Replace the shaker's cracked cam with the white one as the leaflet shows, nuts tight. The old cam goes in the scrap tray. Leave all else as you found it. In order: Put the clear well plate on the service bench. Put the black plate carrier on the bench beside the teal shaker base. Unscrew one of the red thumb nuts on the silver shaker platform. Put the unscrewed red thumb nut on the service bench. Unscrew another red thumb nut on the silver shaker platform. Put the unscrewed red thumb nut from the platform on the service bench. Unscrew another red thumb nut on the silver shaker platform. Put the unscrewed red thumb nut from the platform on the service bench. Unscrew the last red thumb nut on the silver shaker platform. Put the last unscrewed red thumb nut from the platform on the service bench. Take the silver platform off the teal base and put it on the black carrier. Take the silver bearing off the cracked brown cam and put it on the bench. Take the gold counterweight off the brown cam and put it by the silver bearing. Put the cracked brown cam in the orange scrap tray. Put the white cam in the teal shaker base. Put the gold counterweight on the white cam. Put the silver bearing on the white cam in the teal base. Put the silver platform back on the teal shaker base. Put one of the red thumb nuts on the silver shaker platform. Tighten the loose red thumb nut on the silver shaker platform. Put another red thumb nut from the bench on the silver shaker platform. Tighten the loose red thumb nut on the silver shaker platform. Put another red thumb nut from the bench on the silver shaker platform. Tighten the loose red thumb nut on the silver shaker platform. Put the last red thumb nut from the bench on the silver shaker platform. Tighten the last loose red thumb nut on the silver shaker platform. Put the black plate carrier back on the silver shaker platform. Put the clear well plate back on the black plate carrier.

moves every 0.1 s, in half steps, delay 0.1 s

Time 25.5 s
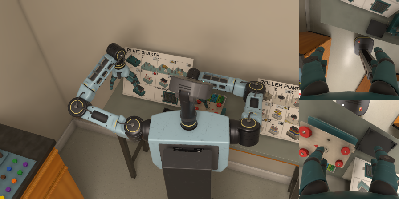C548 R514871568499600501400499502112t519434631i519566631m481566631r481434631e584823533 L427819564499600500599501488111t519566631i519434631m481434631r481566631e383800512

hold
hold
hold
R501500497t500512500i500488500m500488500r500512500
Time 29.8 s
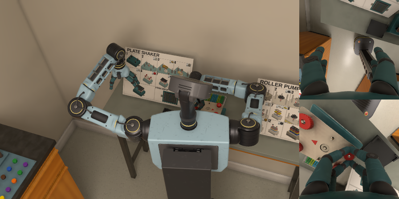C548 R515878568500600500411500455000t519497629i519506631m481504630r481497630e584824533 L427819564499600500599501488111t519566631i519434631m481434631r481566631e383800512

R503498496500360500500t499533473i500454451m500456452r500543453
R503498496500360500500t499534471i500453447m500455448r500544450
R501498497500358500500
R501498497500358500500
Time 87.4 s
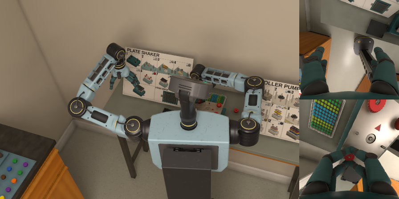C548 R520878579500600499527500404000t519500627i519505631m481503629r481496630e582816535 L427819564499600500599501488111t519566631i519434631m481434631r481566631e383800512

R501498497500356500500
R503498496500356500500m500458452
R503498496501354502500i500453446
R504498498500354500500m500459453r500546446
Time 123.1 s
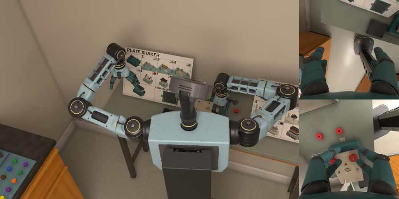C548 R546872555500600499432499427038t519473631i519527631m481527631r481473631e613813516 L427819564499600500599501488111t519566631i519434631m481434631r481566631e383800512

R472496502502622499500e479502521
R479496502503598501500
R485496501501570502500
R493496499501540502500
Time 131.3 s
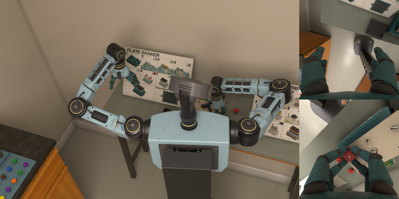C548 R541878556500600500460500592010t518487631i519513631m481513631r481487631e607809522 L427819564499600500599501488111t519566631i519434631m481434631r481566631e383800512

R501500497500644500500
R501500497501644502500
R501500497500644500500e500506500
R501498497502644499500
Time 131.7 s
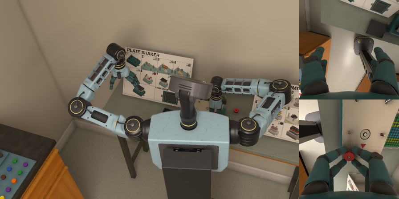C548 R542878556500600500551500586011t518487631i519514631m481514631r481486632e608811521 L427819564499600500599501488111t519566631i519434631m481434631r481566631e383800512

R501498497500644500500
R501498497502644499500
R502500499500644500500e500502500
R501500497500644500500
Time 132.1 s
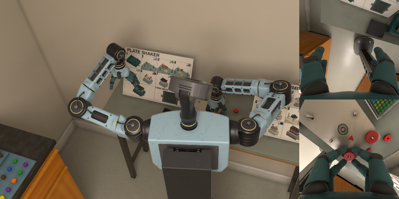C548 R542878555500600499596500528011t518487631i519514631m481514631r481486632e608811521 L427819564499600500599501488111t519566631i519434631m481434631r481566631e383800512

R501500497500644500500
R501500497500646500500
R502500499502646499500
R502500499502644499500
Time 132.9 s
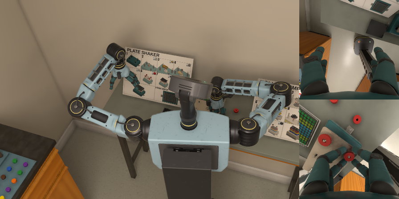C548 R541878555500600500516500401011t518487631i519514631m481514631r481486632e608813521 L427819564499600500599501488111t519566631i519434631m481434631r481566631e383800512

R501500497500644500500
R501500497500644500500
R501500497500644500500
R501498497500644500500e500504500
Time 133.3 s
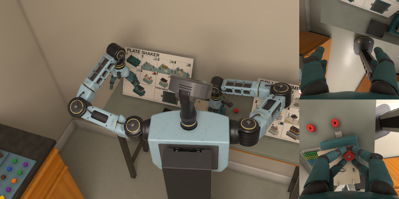C548 R540878556500600500437500423011t518487631i519514631m481514631r481486632e608815520 L427819564499600500599501488111t519566631i519434631m481434631r481566631e383800512

R501498497500644500500
R501500497500620500500
R501500497500574500500
R502500499501532502500
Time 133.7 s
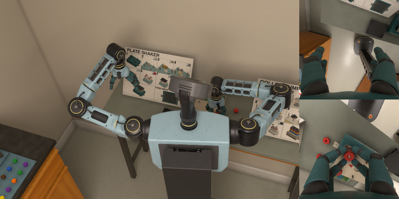C548 R540878556500600500400500494011t518487631i519514631m481514631r481486632e608816520 L427819564499600500599501488111t519566631i519434631m481434631r481566631e383800512

hold
hold
R501498497500500500500
hold
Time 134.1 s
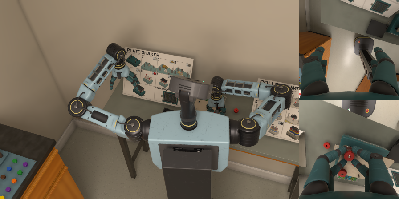C548 R540878556500600500400500508011t518487631i519514631m481514631r481486632e608816520 L427819564499600500599501488111t519566631i519434631m481434631r481566631e383800512

Rt500504500i500495500m500495500r500506500
R501500497
Rt500505500m500495500r500506499
R501500497500498500500t500505500i500495500m500495500r500506499
Rt500505500i500495500m500495500
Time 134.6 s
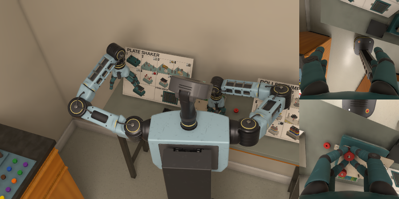C548 R540878556500600500400500508003t518491631i519509631m481509631r481492631e608816520 L427819564499600500599501488111t519566631i519434631m481434631r481566631e383800512

R501500497500496500500t500504500i500495500
R501500497500492500500t500515492i500478488m500477487r500523487
R501500497500480500500t500529480i500460467m500459466r500541466
R501500497500462500500t500537468i500453446m500452445r500548445
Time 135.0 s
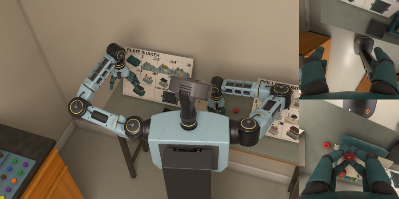C548 R540878556500600500400500505000t518495631i519506631m481506631r481495631e608816520 L427819564499600500599501488111t519566631i519434631m481434631r481566631e383800512

R501498497500426500500r500547446
R501498497500392500500t500532472i500455448m500453446
R501498497500368500500t500531474
R499498498500358500500t500530475i500454447e501488502
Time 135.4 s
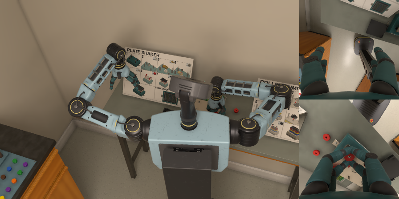C548 R540878556500600500408500461000t519500627i519505631m481505631r481496631e608816520 L427819564499600500599501488111t519566631i519434631m481434631r481566631e383800512

R501498497500354500500
R501498497500354500500
R501498497500354500500i500453446
R500498496500354500500e497488504
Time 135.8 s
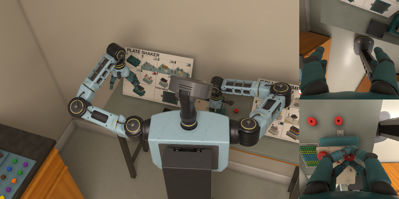C548 R540878555500600499469499405000t519500627i519506631m481504631r481496631e608814521 L427819564499600500599501488111t519566631i519434631m481434631r481566631e383800512

R500498496500354500500
R501498497501354502500i500453445
R501498497501354502500
R501498497500354500500
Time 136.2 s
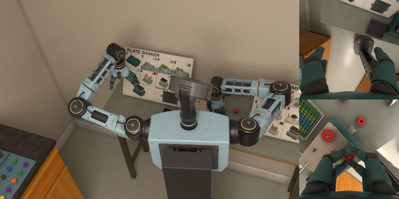C548 R541878555500600499551499414000t519500627i519507632m481504631r481496631e608813521 L427819564499600500599501488111t519566631i519434631m481434631r481566631e383800512

R501498497500354500500
R501498497500354500500e497486504
R503498496500354500500
R503498496501354502500
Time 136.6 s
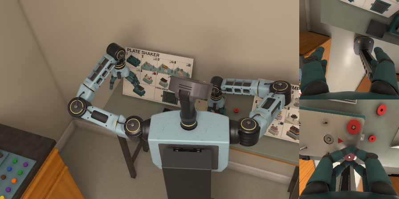C548 R541878555501600499598499483000t519500627i519507632m481504631r481496631e608812521 L427819564499600500599501488111t519566631i519434631m481434631r481566631e383800512

R503498496501356502500
R502498499500356500500
R502498499500354500500
R502498499500354500500
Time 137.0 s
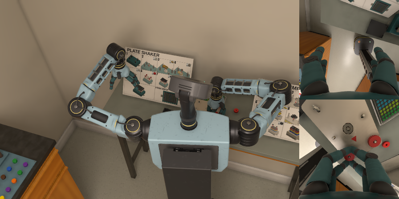C548 R542878555501600500578500563000t519500627i519507632m481504631r481496631e608810521 L427819564499600500599501488111t519566631i519434631m481434631r481566631e383800512

R502498499500354500500
R502498499500354500500e499488503
R501498497500354500500
R501498497500354500500
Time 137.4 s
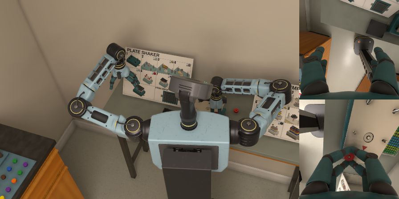C548 R542878556501600501504499600000t519500627i519507632m481504631r481496631e608810521 L427819564499600500599501488111t519566631i519434631m481434631r481566631e383800512

R499498498500354500500
R499498498500362500500
R499498498500402500500
R501498497500448500500
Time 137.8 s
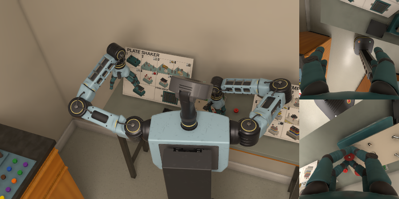C548 R541878556500600501424499565000t519500627i519507632m481504631r481496631e607809521 L427819564499600500599501488111t519566631i519434631m481434631r481566631e383800512

hold
hold
hold
R501498497500504500500t499529475i500452445m500454447r500546447
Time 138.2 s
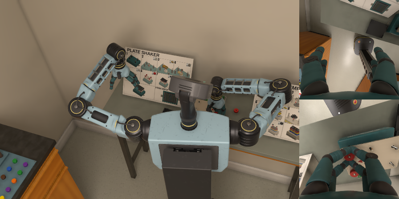C548 R541878556500600501420500559000t519500627i519507632m481504631r481496631e608809521 L427819564499600500599501488111t519566631i519434631m481434631r481566631e383800512

R501498497500510500500t499521484i500459462m500461464r500539464
R501498497500526500500t499503497i500482487m500484489r500516489
R501498497500546500500t499488504i500504499m500506500r500494500
R501498497500582500500t500487504i500506499m500508500r500491500e499496503
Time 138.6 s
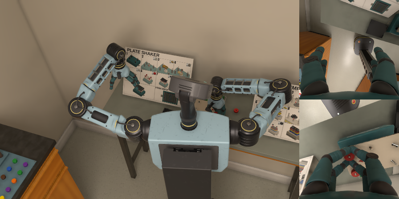C548 R541878556500600500428500569000t519497628i519508631m481506630r481495630e608809521 L427819564499600500599501488111t519566631i519434631m481434631r481566631e383800512

R501498497500612500500r500492501
R501498497500634500500m500505500r500494501
R501500497500642500500m500503500
R502500499500644500500
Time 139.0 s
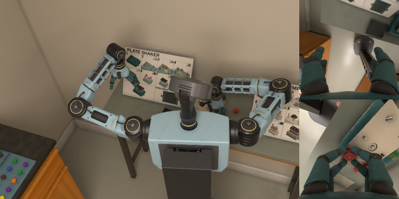C548 R541877556501600500490500600011t519486631i519513631m481513631r481487631e607809522 L427819564499600500599501488111t519566631i519434631m481434631r481566631e383800512

R502500499500644500500
R501500497502644499500e502504499
R501498497502644499500
R501498497502644499500
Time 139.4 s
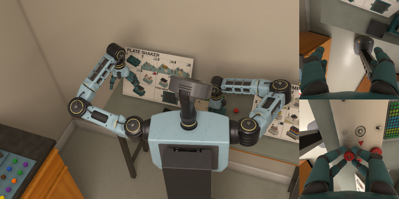C548 R542878556501600500560500580011t519486631i519513631m481514631r481487631e608810521 L427819564499600500599501488111t519566631i519434631m481434631r481566631e383800512

R501498497500644500500
R501500497501644502500e500502500
R501500497500644500500
R501500497500646500500
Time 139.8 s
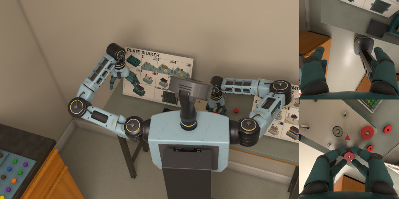C548 R542878555500600499600500508011t519486631i519513631m481514631r481486631e608811521 L427819564499600500599501488111t519566631i519434631m481434631r481566631e383800512

R501498497500646500500
R501500497500644500500
R503500496500644500500
R503500496500644500500
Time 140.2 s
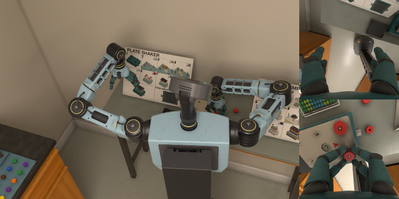C548 R541878555500600499572500430011t519486631i519513631m481514631r481486631e608812521 L427819564499600500599501488111t519566631i519434631m481434631r481566631e383800513

R501500497500644500500
R501500497499644498500e496506502
R501498497500644500500
R501498497500644500500
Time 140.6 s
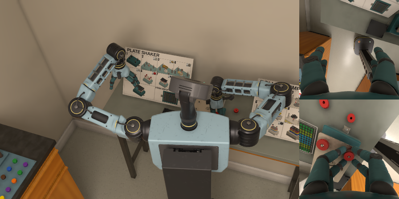C548 R540878555500600499495499400011t519486631i519513631m481514631r481486631e608814521 L427819564499600500599501488111t519566631i519434631m481434631r481566631e383800513

R501500497500644500500
R502500499500644500500e498506501
R502500499500644500500
R502500499500644500500
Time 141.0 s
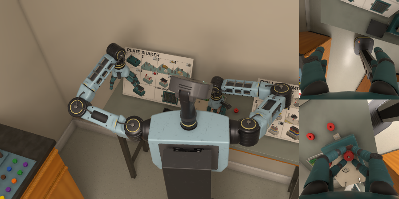C548 R540878556499600500422500438011t519486631i519513631m481514631r481486631e608815520 L427819564499600500599501488111t519566631i519434631m481434631r481566631e383800512

R501498497500638500500
R501498497500598500500
R501498497500552500500
R501500497
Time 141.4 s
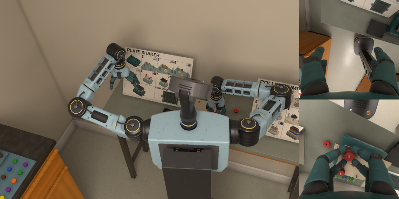C548 R540877556500600500400500504011t519486631i519513631m481514631r481486631e608816520 L427819564499600500599501488111t519566631i519434631m481434631r481566631e383800512

hold
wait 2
Rt500505500i500496500m500496500r500505500
hold
Rt500505500i500496500m500496500r500505500
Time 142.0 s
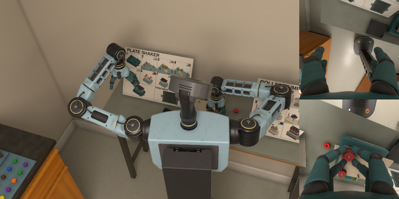C548 R540878556500600500400500508008t519488631i519512631m481513631r481488631e608816520 L427819564499600500599501488111t519566631i519434631m481434631r481566631e383800512

R502498499500498500500t500505500i500495500m500496500r500505500
R502498499500496500500t500505500m500496500r500505500
R502498499500492500500i500495500m500496500
R501500497500480500500m500496500
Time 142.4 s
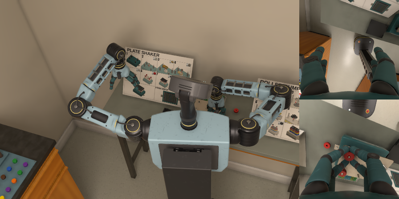C548 R540878556500600500400500506000t519494632i519508631m481508631r481493631e608816520 L427819564499600500599501488111t519566631i519434631m481434631r481566631e383800512

R501500497500462500500t500515491i500478487m500479488r500522487
R501500497500426500500t500528479i500460466m500462468r500540466e499490503
R501498497500392500500t499532476i500457459m500458461r500544459
R501498497501368502500
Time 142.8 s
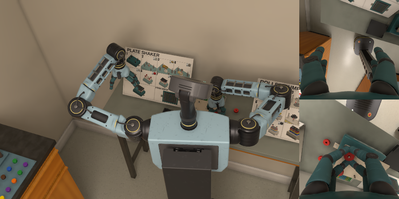C548 R540878556500600500402500479000t519498629i519504630m481503629r481497630e608815520 L427819564499600500599501488111t519566631i519434631m481434631r481566631e383800512

R501498497501358502500t499530476i500456455m500459458r500543455
R501498497500354500500t499532473i500454448m500457452r500545448
R501498497500354500500i500454447e497490504
R501498497500354500500
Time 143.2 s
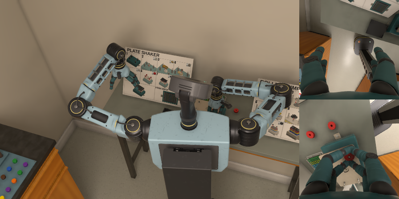C548 R540878556499600500440499420000t519499628i519505631m481503629r481496630e608815520 L427819564499600500599501488111t519566631i519434631m481434631r481566631e383800512

R501498497500354500500r500546447
R501498497502354499500i500453446
R501498497502354499500e499486503
R501498497500354500500r500546446
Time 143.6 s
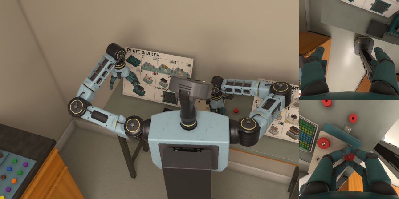C548 R540878555500600499522499402000t519499628i519506631m481503629r481496631e608813521 L427819564499600500599501488111t519566631i519434631m481434631r481566631e383800512

R502498499500354500500m500460455
R502498499500354500500i500452445
R502498499501354502500
R502498499501356502500
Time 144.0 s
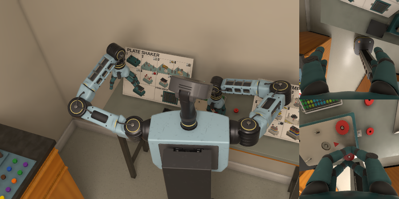C548 R541878555501600499593499462000t519499628i519507632m481500627r481495631e608811521 L427819564499600500599501488111t519566631i519434631m481434631r481566631e383800512

R502500499500356500500r500547445
R501500497500354500500e495488504
R501500497500354500500
R501500497500354500500
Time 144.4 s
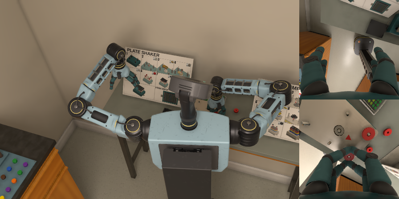C548 R542878555501600500589499545000t519499628i519507632m481500627r481495632e608810521 L427819564499600500599501488111t519566631i519434631m481434631r481566631e383800512

R501500497500354500500r500548444
R501500497500354500500
R501500497500354500500r500548443
R501500497498354501500
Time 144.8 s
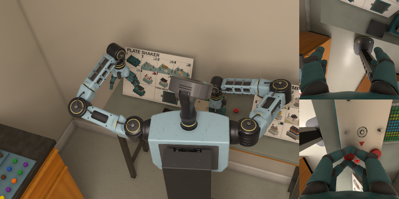C548 R542877556501600501535499594000t519499628i519507632m481500627r481494632e608809521 L427819564499600500599501488111t519566631i519434631m481434631r481566631e383800512

R501500497498354501500m500460456e495492504
R501500497500354500500
R501500497500362500500
R501500497500402500500
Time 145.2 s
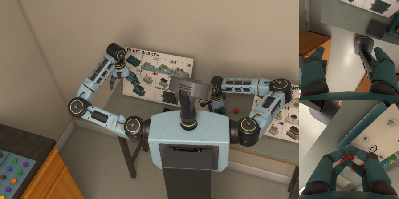C548 R541877557500600501443500582000t519499628i519507632m481500627r481494632e608808521 L427819564499600500599501488111t519566631i519434631m481434631r481566631e383800512

R501500497500448500500
hold
hold
Rt499530476i500453449m500462460r500548447
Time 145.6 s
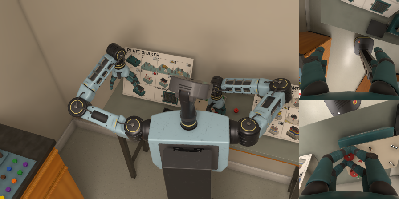C548 R541877557500600501419500559000t519499628i519507632m481500627r481494632e608808521 L427819564499600500599501488111t519566631i519434631m481434631r481566631e383800512

Rt499526480i500456458m500465468r500545456
R501500497500502500500t499524484i500459464m500468473r500542462
R501500497500506500500t499510494i500474482m500483489r500526481
R501500497500518500500t500494501i500497496m500505501r500503495
R501500497500534500500t500488503i500506499m500513504r500494498
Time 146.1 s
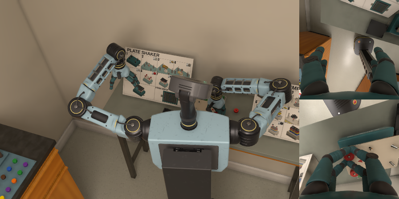C548 R541878557500600500422500562000t519498628i519506631m481501627r481491632e607808522 L427819564499600500599501488111t519566631i519434631m481434631r481566631e383800512

R501500497500564500500m500513504r500495499
R501500497500598500500t499490503i500509502m500511504
R501500497500624500500m500508502
R502498499500638500500t500499500i500502500m500503501e502502499
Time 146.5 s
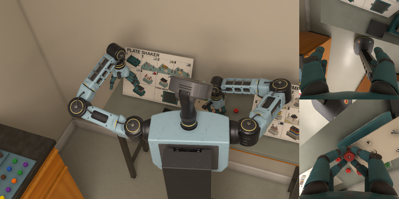C548 R541878556500600500451500587010t519487631i519513631m481513631r481487631e607809522 L427819564499600500599501488111t519566631i519434631m481434631r481566631e383800512

R502498499500642500500m500501500
R501498497500644500500m500499500
R501500497502644499500
R501500497502646499500e502504499
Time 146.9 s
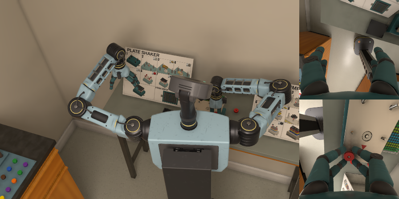C548 R542878556501600500542500591012t519486631i519514631m481514631r481487631e608810521 L427819564499600500599501488111t519566631i519434631m481434631r481566631e383800512

R501500497502646499500
R501498497501644502500
R501498497500644500500
R502498499500644500500e500502500
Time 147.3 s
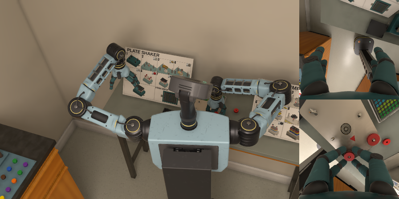C548 R542878555500600500592500538012t519486631i519514631m481514631r481487631e608811521 L427819564499600500599501488111t519566631i519434631m481434631r481566631e383800512

R502500499500644500500
R501500497502644499500
R501500497500644500500
R501498497500644500500
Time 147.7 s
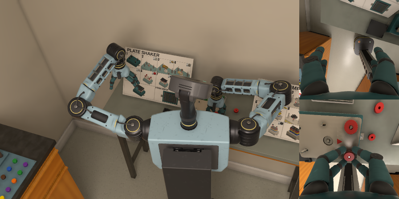C548 R541878555500600499590499456012t519486631i519514631m481514631r481487631e608811521 L427819564499600500599501488111t519566631i519434631m481434631r481566631e383799512

R501500497500644500500e500504500
R501500497500644500500
R501500497500644500500
R501500497500644500500
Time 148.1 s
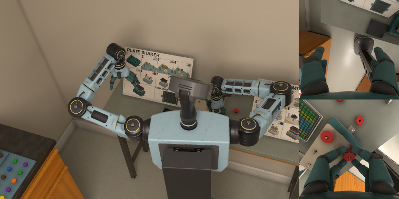C548 R540878555500600500527500404012t519486631i519514631m481514631r481487631e608812521 L427819564499600500599501488111t519566631i519434631m481434631r481566631e383799512

R501500497500644500500
R501498497500644500500e498506501
R501500497500646500500
R502498499500646500500
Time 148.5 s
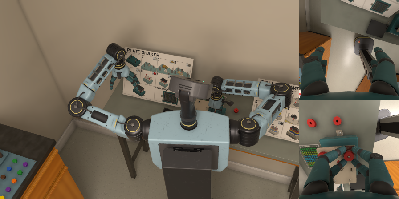C548 R540878556499600500437500423012t519486631i519514631m481514631r481487631e608814521 L427819564499600500599501488111t519566631i519434631m481434631r481566631e383800512

R502500499500644500500
R502498499500644500500
R501500497500618500500e500504500
R501500497500574500500
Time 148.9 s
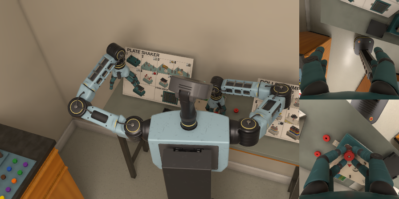C548 R540878556500600500401500485012t519486631i519514631m481514631r481487631e608816520 L427819564499600500599501488111t519566631i519434631m481434631r481566631e383800512

hold
hold
hold
hold
